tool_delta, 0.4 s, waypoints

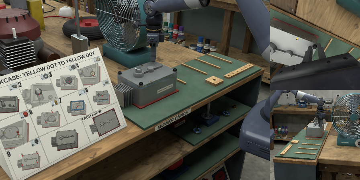R 80 525 1269, 1 100 0, 16 0 99, 20. Base. Camera 653, 0 48 88, 100 0 0

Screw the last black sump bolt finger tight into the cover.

R501500500500500500492 B500500500
